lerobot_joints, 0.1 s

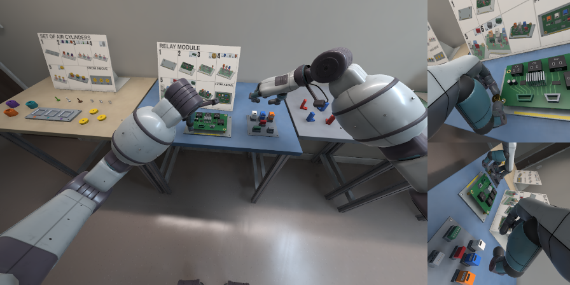R joints 78 49 -35 110 76 -67 -50, 766 -194 129, 50 -1 -86, 12 99 6, 17, tips 24 31 133, 26 84 135, 9 54 93. L joints 70 29 -41 121 12 -115 66, 700 135 46, 4 2 -100, -90 -44 -4, 6, tips 24 -38 133, 27 -73 135, 9 -55 78. Torso joints 388. Base. Camera 228 3 494, 64 2 -77, 4 -100 0
{"right_j1.pos": 77.6, "right_j2.pos": 49.1, "right_j3.pos": -35.3, "right_j4.pos": 110.0, "right_j5.pos": 76.2, "right_j6.pos": -67.0, "right_j7.pos": -49.7, "right_grip.pos": 15, "right_thumb_x.pos": 23.8, "right_thumb_y.pos": 31.5, "right_thumb_z.pos": 133.4, "right_index_x.pos": 25.6, "right_index_y.pos": 84.4, "right_index_z.pos": 134.9, "right_middle_x.pos": 8.7, "right_middle_y.pos": 54.1, "right_middle_z.pos": 93.2, "left_j1.pos": 70.3, "left_j2.pos": 28.7, "left_j3.pos": -40.9, "left_j4.pos": 121.0, "left_j5.pos": 12.4, "left_j6.pos": -114.5, "left_j7.pos": 66.2, "left_grip.pos": 5, "left_thumb_x.pos": 24.0, "left_thumb_y.pos": -38.2, "left_thumb_z.pos": 133.0, "left_index_x.pos": 27.1, "left_index_y.pos": -73.2, "left_index_z.pos": 135.4, "left_middle_x.pos": 8.5, "left_middle_y.pos": -55.5, "left_middle_z.pos": 78.3, "t1.pos": 388.3, "forward.pos": 0.0, "left.pos": 0.0, "turn_left.pos": 0.0}

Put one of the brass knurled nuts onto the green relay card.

{"right_j1.pos": 77.6, "right_j2.pos": 49.1, "right_j3.pos": -35.3, "right_j4.pos": 110.0, "right_j5.pos": 76.2, "right_j6.pos": -67.0, "right_j7.pos": -49.7, "right_grip.pos": 15, "right_thumb_x.pos": 23.9, "right_thumb_y.pos": 31.1, "right_thumb_z.pos": 133.1, "right_index_x.pos": 25.6, "right_index_y.pos": 84.5, "right_index_z.pos": 135.0, "right_middle_x.pos": 7.9, "right_middle_y.pos": 54.2, "right_middle_z.pos": 92.7, "left_j1.pos": 70.3, "left_j2.pos": 28.6, "left_j3.pos": -40.9, "left_j4.pos": 120.6, "left_j5.pos": 12.3, "left_j6.pos": -114.2, "left_j7.pos": 66.2, "left_grip.pos": 0, "left_thumb_x.pos": 25.2, "left_thumb_y.pos": -43.5, "left_thumb_z.pos": 131.5, "left_index_x.pos": 28.0, "left_index_y.pos": -67.6, "left_index_z.pos": 133.1, "left_middle_x.pos": 8.5, "left_middle_y.pos": -55.5, "left_middle_z.pos": 78.2, "t1.pos": 388.3, "forward.pos": 0.2, "left.pos": 0.2, "turn_left.pos": 0.0}
